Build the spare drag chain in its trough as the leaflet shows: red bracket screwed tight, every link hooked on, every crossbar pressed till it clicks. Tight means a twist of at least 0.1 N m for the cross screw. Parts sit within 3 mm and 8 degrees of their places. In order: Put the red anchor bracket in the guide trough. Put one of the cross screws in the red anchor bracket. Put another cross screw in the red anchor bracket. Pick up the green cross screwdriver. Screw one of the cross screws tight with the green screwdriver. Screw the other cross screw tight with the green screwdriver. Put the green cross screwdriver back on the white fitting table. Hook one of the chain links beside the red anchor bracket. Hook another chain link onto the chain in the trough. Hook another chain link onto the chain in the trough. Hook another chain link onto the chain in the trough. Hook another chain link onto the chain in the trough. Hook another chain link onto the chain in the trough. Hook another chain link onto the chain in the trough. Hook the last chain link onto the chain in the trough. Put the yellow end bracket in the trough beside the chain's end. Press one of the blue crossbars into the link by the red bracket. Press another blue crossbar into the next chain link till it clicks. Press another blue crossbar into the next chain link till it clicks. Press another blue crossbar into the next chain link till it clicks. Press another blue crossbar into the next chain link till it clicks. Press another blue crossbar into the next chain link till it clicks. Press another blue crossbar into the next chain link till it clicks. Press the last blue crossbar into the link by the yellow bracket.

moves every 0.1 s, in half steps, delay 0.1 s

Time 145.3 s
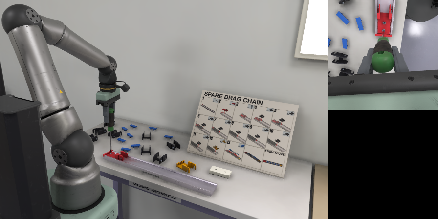C518 R445604524501600501463501407032e401504456

R502500501500500500500
hold
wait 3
R500502500
R498504499
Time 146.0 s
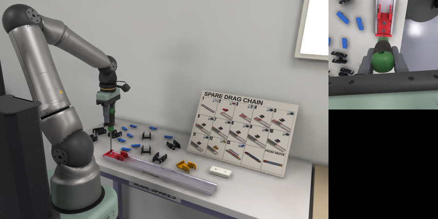C518 R445604524501600501463501407032e401505456

R498504499
R500504500
hold
R500502500
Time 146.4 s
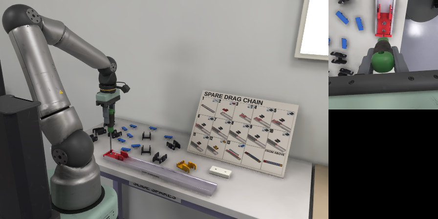C518 R445605524501600501463501407032e401505457

R500504500
hold
hold
R500502500
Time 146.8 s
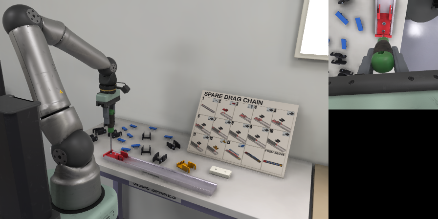C518 R445605524501600501463501407032e401505457

hold
R500504500
hold
R500506500
hold
R500506500500512500500
R500506500500536500500
R500506500500552500500
R500506500500556500500
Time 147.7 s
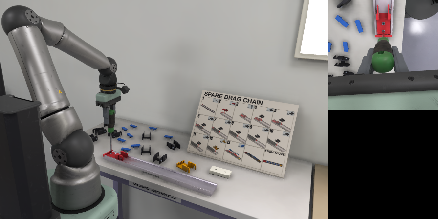C518 R445605524501600501447501415032e397507458

R500506500500558500500
R500506500500558500500
R500506500500558500500
R500506500500558500500
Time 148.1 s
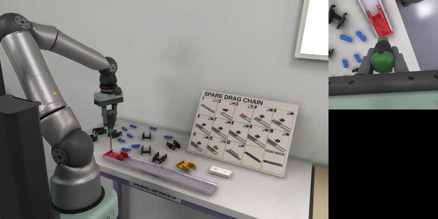C518 R445605524500600500417501445032e390512462

R501506498500558500500
R501506498500558500500
R499506502498556499500
R499506502498556499500
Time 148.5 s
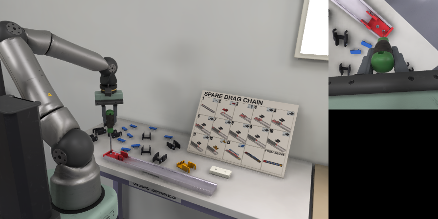C518 R446605524500600500401500485032e383519465

R499506497501558498500
R498506499501558498500
R499506502498558499500
R499506502498558499500
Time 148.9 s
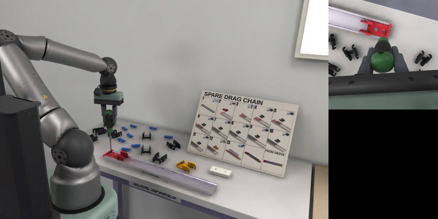C518 R446605524501600500404501528032e377525469

R500506500500558500500
R500506500500558500500
R500506500500558500500
R500506500500556500500
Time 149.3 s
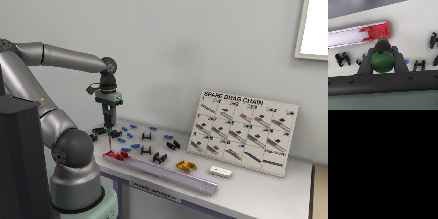C518 R446605524500600499425501566032e373532472

R500506500500556500500
R501506498500558500500
R501506498500558500500
R499506502498558499500
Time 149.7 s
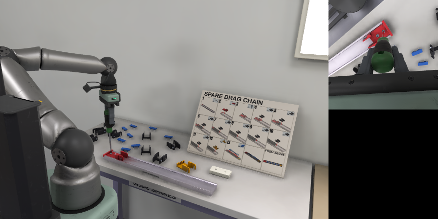C518 R446605524499600500460500591032e370538476

R499506502498558499500
R501506498500558500500
R500506500500558500500
R499506502498558499500
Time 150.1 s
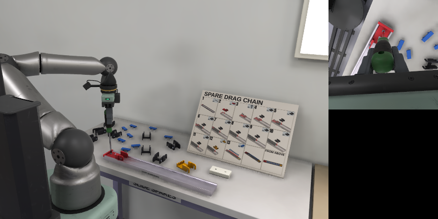C518 R446605524499600499507501600032e368544479

R499506502498556499500
R501506498500556500500
R497506498501558498500
R497506498501558498500
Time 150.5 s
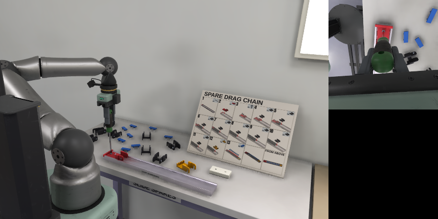C518 R446605524499600500548501587032e366550482

R500506500500558500500
R502506501499558502500
R502508501499558502500
R498506499500558500500
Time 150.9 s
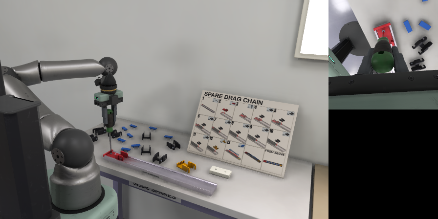C518 R446605524499600500578501563032e365555485

R499506502498558499500
R499506502498556499500
R500506500500556500500
R500508500500558500500
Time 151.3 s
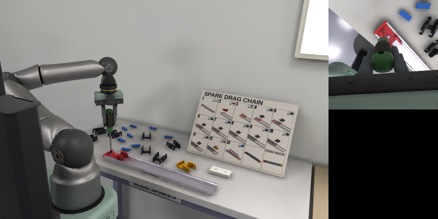C518 R446605524499600500597501525032e365561487

R500506500500558500500
R500506500500558500500
R500506500500558500500
R498506499500558500500
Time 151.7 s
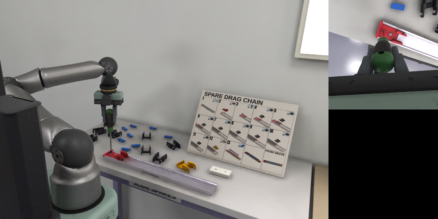C518 R446605524499600501597501476032e365565489

R498502499500542500500
R498496499500516500500
R502496501499498502500
R502498501499492502500
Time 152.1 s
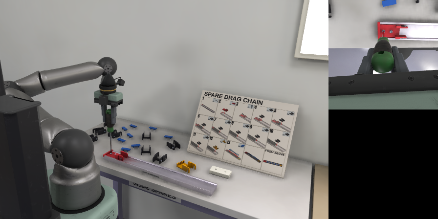C518 R445605523499600501591501460032e365567490

R500498500500492500500
R498496499
R500496500
R502496501
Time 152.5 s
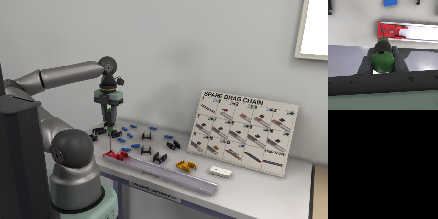C518 R445604523499600501593501464032e365566489

R500496500
hold
hold
hold
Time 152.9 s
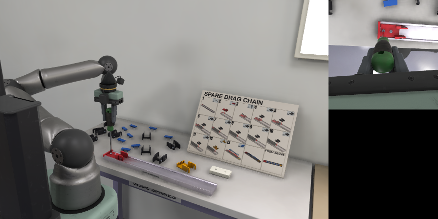C518 R445604524499600501593501464032e365566489

hold
Re499492497
hold
Re499488493
R500500500500480500500e501464482
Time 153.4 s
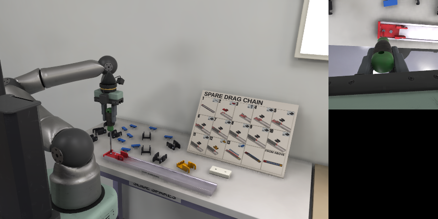C518 R446604524499600501593501464032e365564489

R500498500500444500500
R500500500500418500500
R501502503500412500500
R498500499501412498500
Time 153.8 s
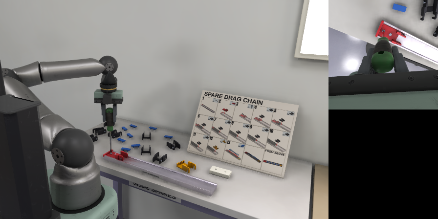C518 R446604524498600500599502517032e366553484

R498498499501412498500
R501498498500412500500
R502500501500412500500e515456478
R500500500500410500500
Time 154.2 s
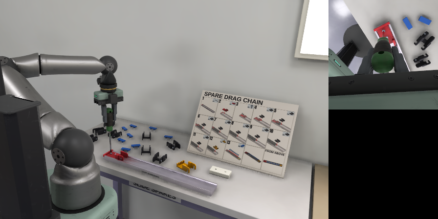C518 R446604524499600500566501575032e368542478

R498498499501410498500
R502498501500412500500
R500500500500412500500
R501500503500412500500e524456474
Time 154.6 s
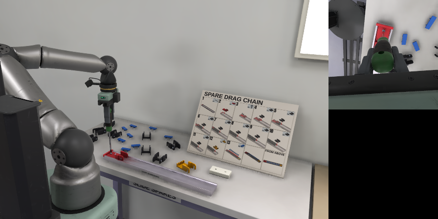C518 R446604524499600499503501600032e374531472

R497498498501412498500e518470480
R501498498502412501500
R500500500500412500500
R502500501500412500500e535458474
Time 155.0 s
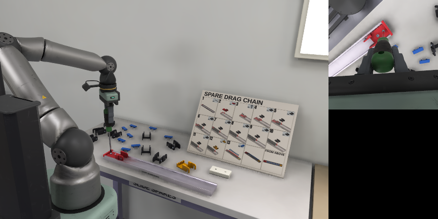C518 R446604524500600499440501580032e380522467

R499498502500412500500
R501498498502412501500
R501498498502412501500
R498500499500412500500
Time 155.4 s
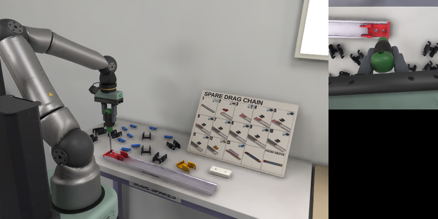C518 R446604524500600500403500524032e390512461

R499500502500412500500
R499498502500412500500e551468478
R500498500500412500500e525484489
R500500500500412500500e505496496
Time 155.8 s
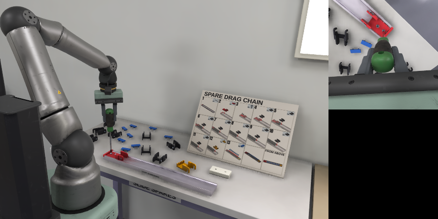C518 R445604524501600500410501457032e399506457

R500500500500412500500e501498498
R500500500500412500500e504496497
R497500501500412500500e506496497
R500498500500432500500e504498497
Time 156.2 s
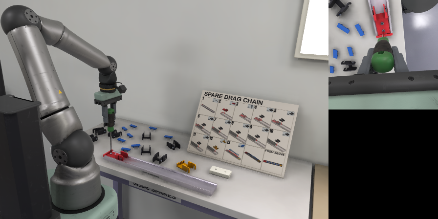C518 R445604524501600501462501407032e401505456

R500498500500468500500
R500500500500492500500
R500500500
hold
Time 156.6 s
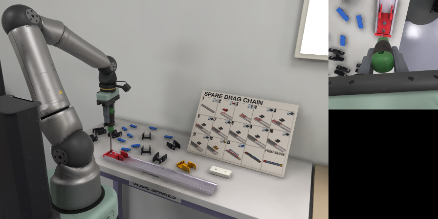C518 R445604524500600501470501405032e401505456

hold
hold
hold
R502500501
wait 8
R500502500
hold
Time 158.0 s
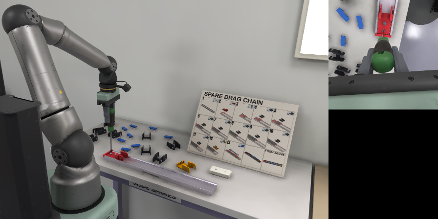C518 R445604524500600501470501405032e401505456

R500504500
R500504500
R500504500
R500504500
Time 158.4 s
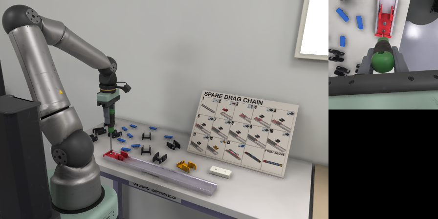C518 R445605524501600501470501405032e401505457

R500504500
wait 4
R500504500
hold
R502506501
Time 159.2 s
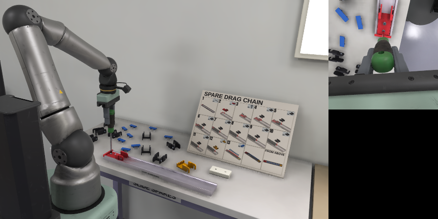C518 R445605524500600501470501405032e401505457

hold
R502506501500512500500
R498506499501536498500
R498506499501552498500
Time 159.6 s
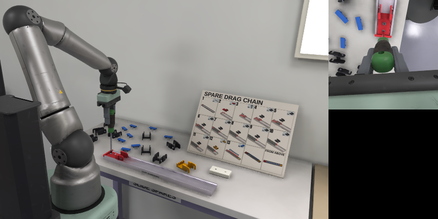C518 R445605524500600501458501409032e399506458

R498506499501556498500
R500506500500556500500
R500506500500556500500
R501506498500558500500
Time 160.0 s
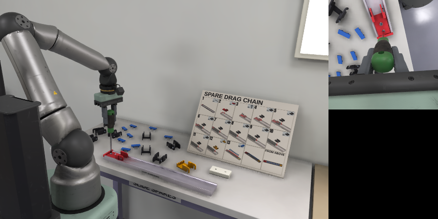C518 R445605524500600501424501435032e391511461

R501506498500558500500
R499506502498558499500
R499506502498558499500
R501506498500556500500
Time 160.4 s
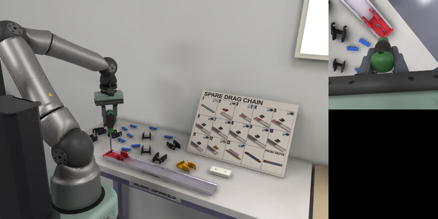C518 R445605524500600500404500473032e384517465

R499506497501556498500
R499506502498558499500
R499506502498558499500
R501506498500558500500
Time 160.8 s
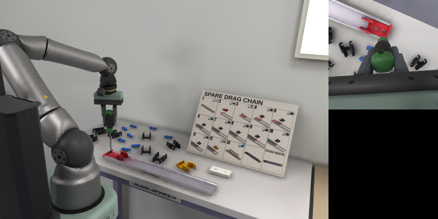C518 R446605524500600500402500521032e378524468

R497506496501558498500
R499506502498556499500
R499506502498556499500
R501506498500558500500
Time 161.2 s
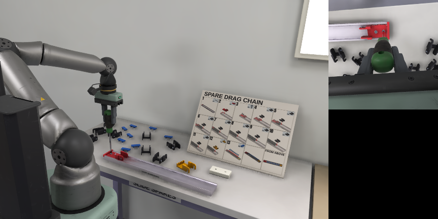C518 R446605525500600499417501556032e374530472

R501506498500558500500
R499506502498558499500
R497506501498556499500
R501506498500556500500
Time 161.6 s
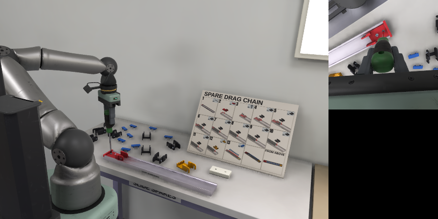C518 R446605524500600499448501586032e370537475

R500506500500558500500
R499506497500558500500
R499506502498558499500
R497506501498558499500
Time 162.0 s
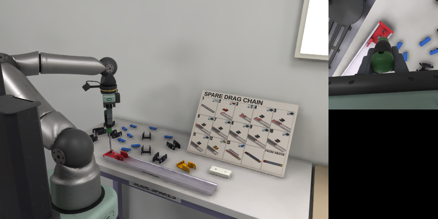C518 R446605524499600499495501600032e368543478

R499506497500558500500
R501506498500556500500
R503506499499556502500
R497506501498558499500
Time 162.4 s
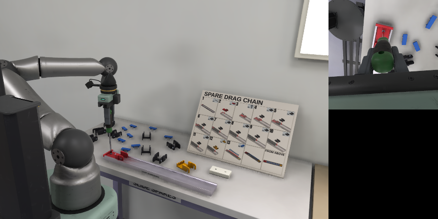C518 R446605524498600500537501593032e367548481

R496506500499558497500
R497506501498558499500
R502506501499558502500
R502506501499556502500
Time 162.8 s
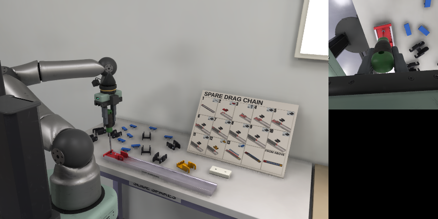C518 R446605524499600500573501568032e365554484

R498506499500556500500
R499506497500558500500
R498506499500558500500
R499508502497558501500
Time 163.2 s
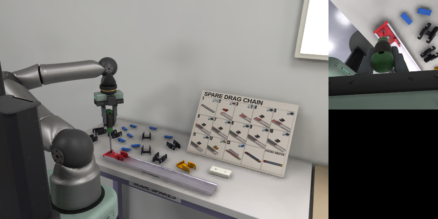C518 R446605524499600501595501531032e365559486

R497506501498556499500
R498506499500556500500
R498506499500558500500
R500506500499558502500
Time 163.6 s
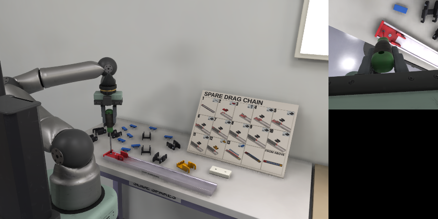C518 R446605524499600501600501494032e364565488

R500506500499558502500
R502502501499542502500
R498496499500516500500
R498496499500498500500
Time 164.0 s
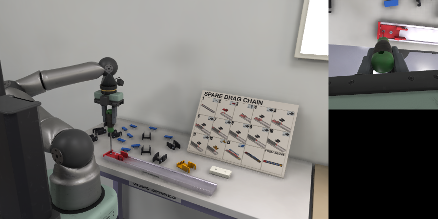C518 R445605524499600501594501466032e365567490

R500498500500492500500
R500498500500492500500
R498496499
R498494499
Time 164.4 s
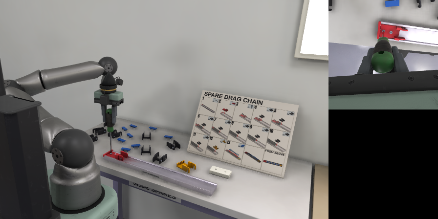C518 R445604523499600501595501470032e365566489

R502496501
R500496500
R500498500
hold
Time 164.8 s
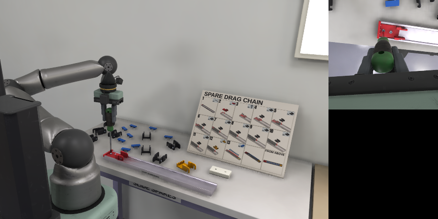C518 R445604523499600501595501470032e365566489

hold
hold
Re499492497
hold
Re501488494
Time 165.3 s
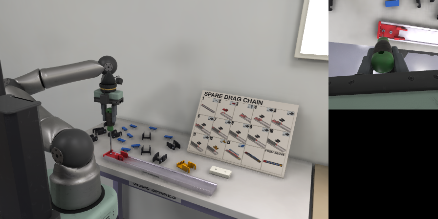C518 R446604523499600501595501470032e365565489

R500500500500480500500e501462482
R500498500500444500500
R501500498500418500500
R502500501500412500500
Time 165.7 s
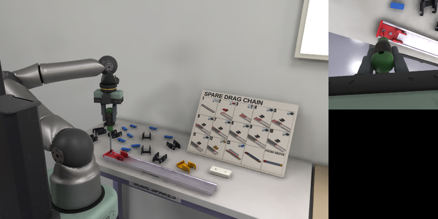C518 R446604524499600501600501507032e365555485

R502498501500412500500
R498498499501412498500
R498500499501412498500e509460473
R500500500500412500500
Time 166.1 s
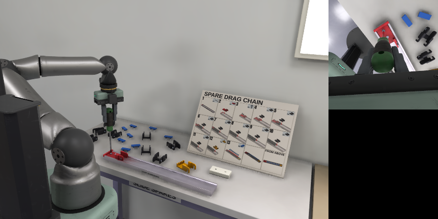C518 R446604524499600500573501568032e367545479

R502498501500412500500
R500498500500412500500
R496500500501410498500e517454473
R497498501501412498500
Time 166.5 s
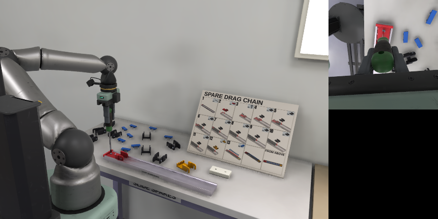C518 R446604524499600499514501599032e372534473

R500498500500412500500
R502500501500412500500e525466480
R502500501500412500500
R500498500500412500500e533458475
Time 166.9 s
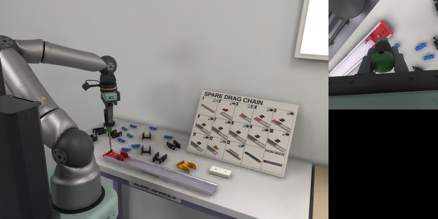C518 R446604524500600499448501586032e377525468

R501498498502410501500
R501500498502410501500
R500500500500412500500
R499498502500412500500
